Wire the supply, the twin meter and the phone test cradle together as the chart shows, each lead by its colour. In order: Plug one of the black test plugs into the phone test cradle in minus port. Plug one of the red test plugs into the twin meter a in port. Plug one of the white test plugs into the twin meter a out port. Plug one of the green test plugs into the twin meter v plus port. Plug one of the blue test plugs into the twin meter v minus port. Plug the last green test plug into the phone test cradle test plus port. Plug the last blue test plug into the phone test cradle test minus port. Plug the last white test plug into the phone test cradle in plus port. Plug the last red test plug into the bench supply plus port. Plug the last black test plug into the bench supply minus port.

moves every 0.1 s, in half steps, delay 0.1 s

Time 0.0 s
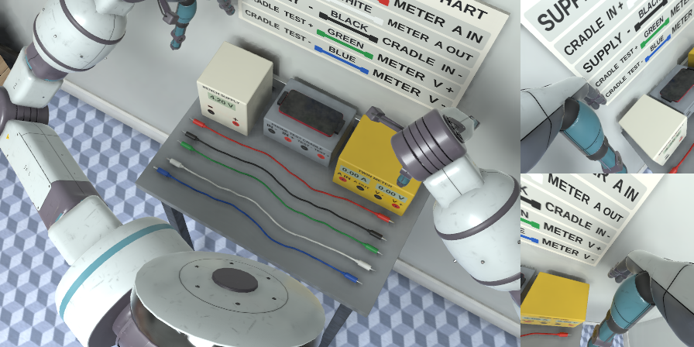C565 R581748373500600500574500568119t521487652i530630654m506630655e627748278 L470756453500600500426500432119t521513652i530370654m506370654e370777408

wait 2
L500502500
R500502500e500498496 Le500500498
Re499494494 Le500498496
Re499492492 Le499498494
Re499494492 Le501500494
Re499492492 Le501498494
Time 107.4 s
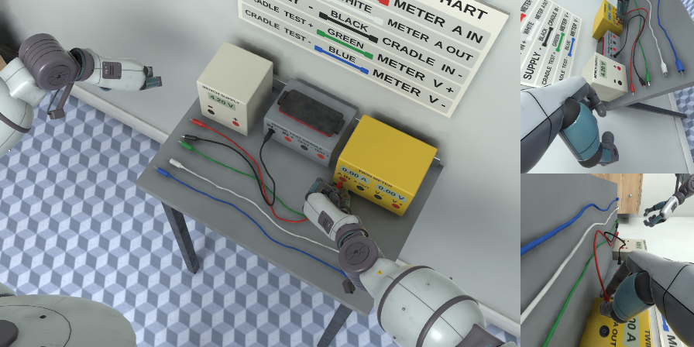C565 R545812381536556574412495547000t521543653i524573655m508554593e602717250 L429787437499587550400500498019t524470633i526415635m509446593e323765340

Rt502517495i503484494
Rm500500496
R500498500t502517495m500500496
Rm500500496e501492506
R500496502m500500496
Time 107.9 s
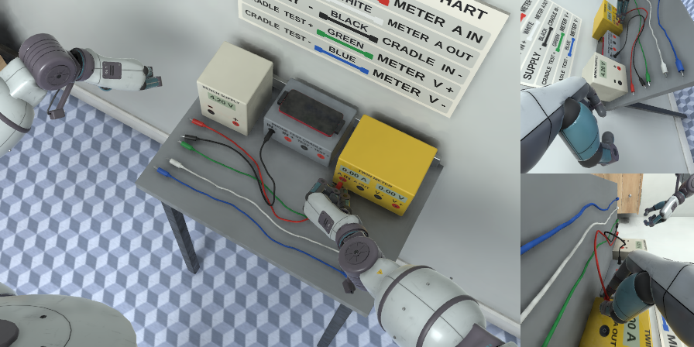C565 R545811381536556574412495547000t522546653i525571654m509554586e602717251 L429787437499587550400500498019t524470633i526415635m509446593e323765340

R500496502
Ri502485494m500500496
R502498504
R503498506m500501497
R503498506
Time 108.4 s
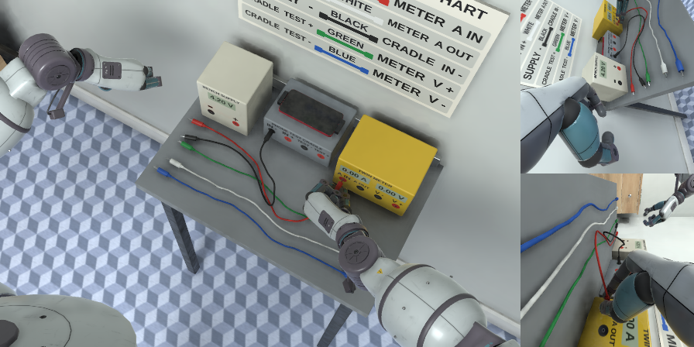C565 R545811381536556574412495547000t522546653i524571654m509554581e602716251 L429787437499587550400500498019t524470633i526415635m509446593e323765340

R505500508
hold
R503500508
hold
R503498506
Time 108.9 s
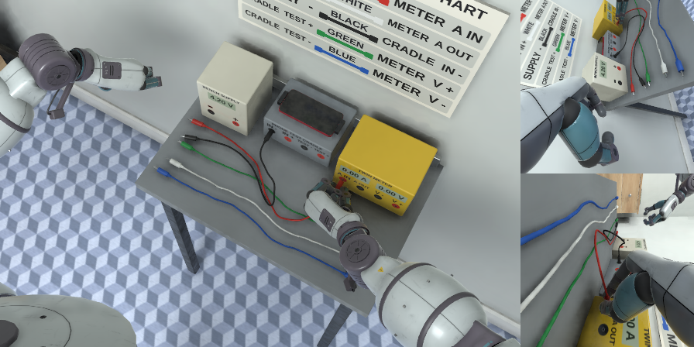C565 R545811382536556574412495547000t522546653i524571654m509555580e602716252 L429787437499587550400500498019t524470633i526415635m509446593e323765340

R505498508
hold
hold
hold
R505500508
R505498510
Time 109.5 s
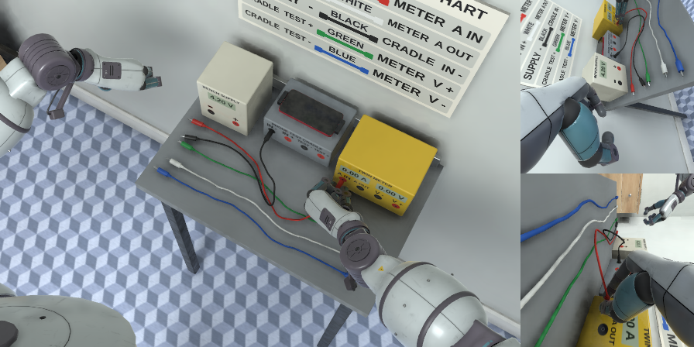C565 R546811382536557574412495547000t522546653i525571654m509555580e602716252 L429787437499587550400500498019t524470633i526415635m509446593e323765340

R505498512
R507498511
hold
R507498509
R507498511
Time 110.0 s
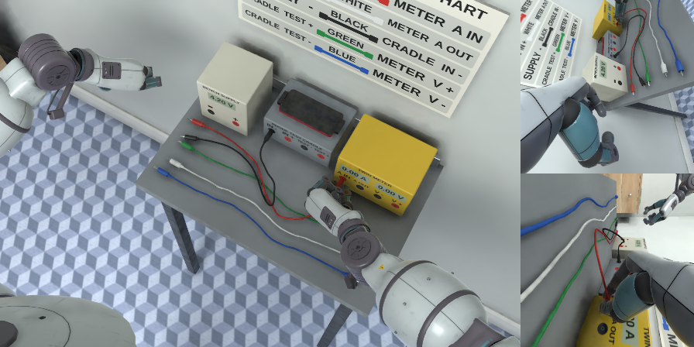C565 R546811383536557574412495547000t522546653i524571654m509555580e602716252 L429787437499587550400500498019t524470633i526415635m509446593e323765340

hold
R509498509
R509500509
R509500511
hold
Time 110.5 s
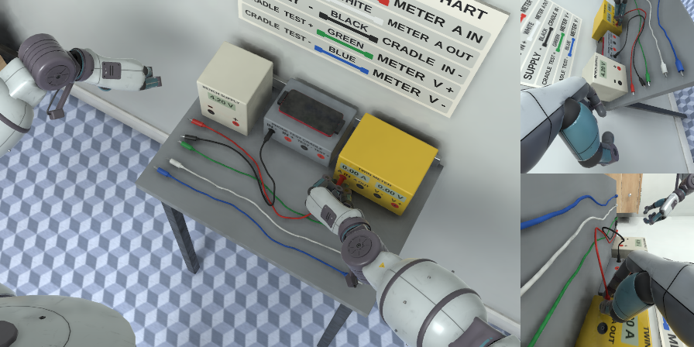C565 R546811384536557574412495546000t523546653i524571654m509555580e602716253 L429787437499587550400500498019t524470633i526415635m509446593e323765340

R509500509
R509500509
hold
hold
hold
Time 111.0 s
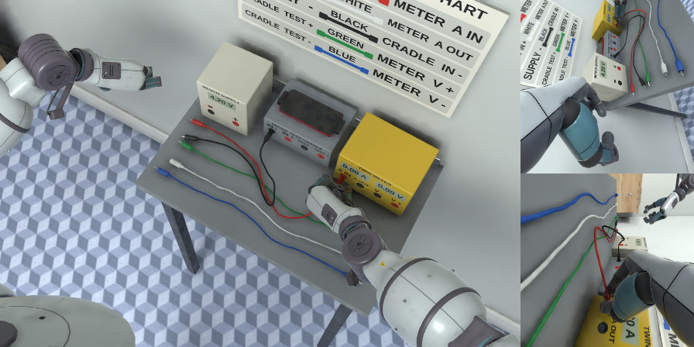C565 R546811385536557574412495546000t523547653i524572654m509555580e602716253 L429787437499587550400500498019t524470633i526415635m509446593e323765340

Li499499501
Lt500503506i498494508
Lt500515516i496480517
Lt500529519i497466517
Lt500534512i499467508
Lt498528502i500483500
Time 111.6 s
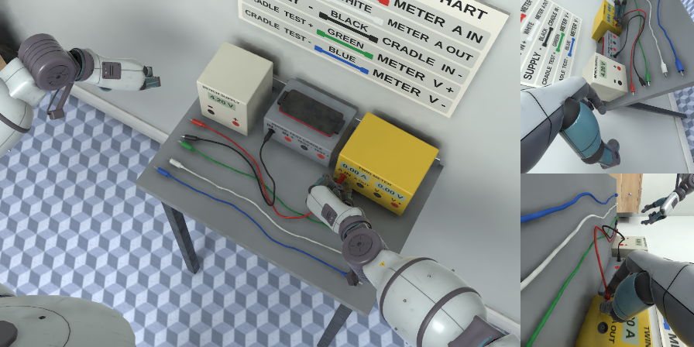C565 R546811385536557574412495546000t523547653i524572654m509555580e602716253 L429787437499587550400500498058t524493653i521383655m509446593e323765340

Li500492498
Lt498506498i500497499
Rt500515495m500501499
hold
L506492501t499492501i500503501
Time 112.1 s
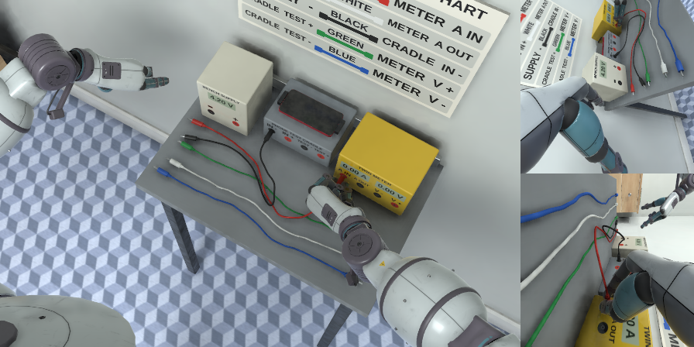C565 R546811385536557574412495546000t523547653i524572654m509556579e602716253 L429787437499587550400500498085t522514652i521371653m509446593e323765340

L516474502498504500500i500505502
L524458502494506501500t500491501i500507501
L528450503494506501500i500505501
L530452503494506501500t500495500i500503499
L532454501494506501500t500497500i500499499
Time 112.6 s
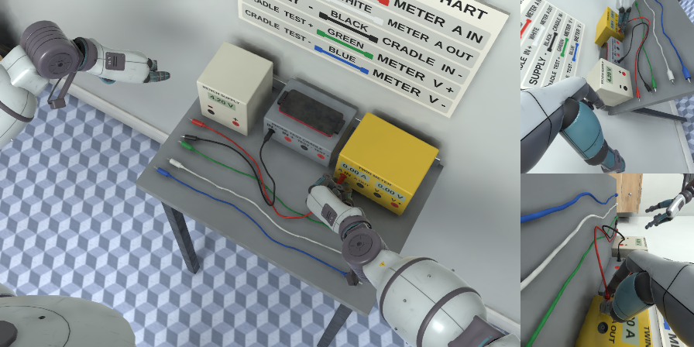C565 R547811385536557574412495546000t523547653i524572654m509556579e602716253 L434778437501588547400500502068t522503653i522382656m509446593e328762348

L534458499494508499500t500496500i500502498
L538464498494508499500t500497500i500503499
L542474496494508501500t500495500i500504500
L546484494494508501500i500505500
L551490491496508500500t500492501i500509501m500500499
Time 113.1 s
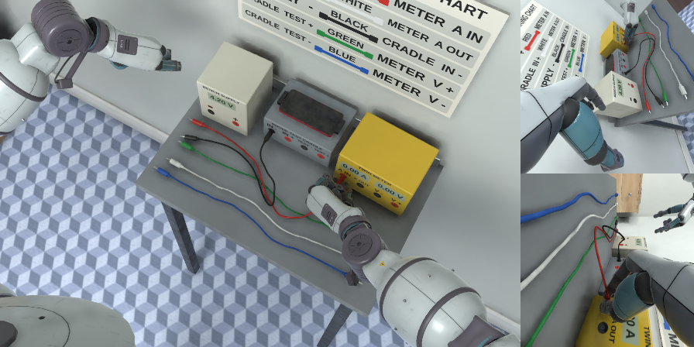C565 R546811385536557574412495546000t522547653i524572654m509556579e602716253 L444768436504591542400500509061t521497653i522386655m509446593e337760356

L555492489496508500500t500499500i500501500m499500500
L561492484496508500500t500497500i500501500
L567492483496510500500t500497500i500503500e559510524
L574492481496510500500t500496500i500504500
L580490480496510500500t500496500i500504500m501500500
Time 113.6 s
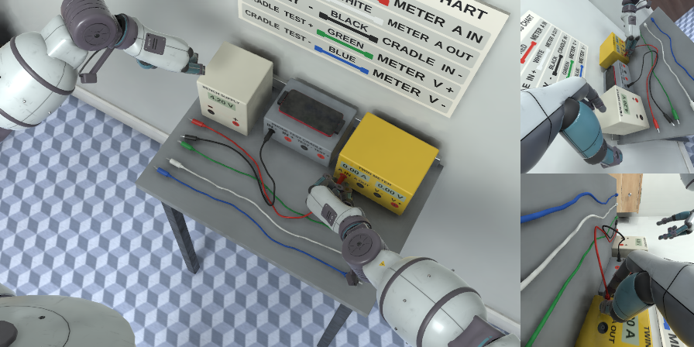C565 R546811385536557574412495547000t522547653i524572654m509556579e602716253 L460766432506592538402500517052t522491653i522392655m508446593e351762363

L584492478494510501500t500496500i500504500
L588494475494510501500t500496500i500504500
L592498473496512500500t500496500i500504500
L594498473496512500500t500496500i500504500
L594498473496512500500t500496500i500504500
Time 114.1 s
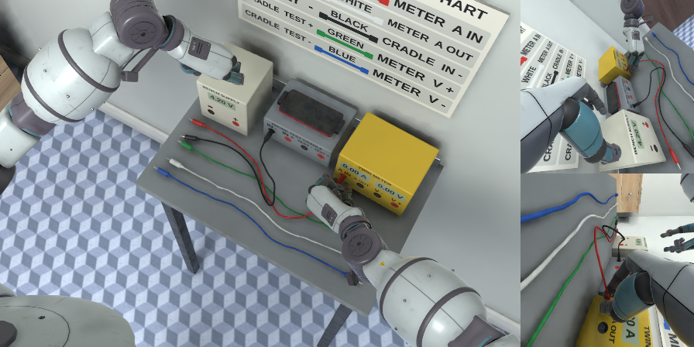C565 R547811385536557574412495547000t522547653i524572654m509556579e602716253 L484764425509594533404500527043t522485653i522398655m509446593e371763370

L592498473496510500500t500496500i500505500
L592500473496510500500t500496500i500505500
Rt499515495 L592498475496510500500t500496500i500505500
L590496475496508500500t500496500i500505500
L588500471498506500500t500496500i500505500e579500502
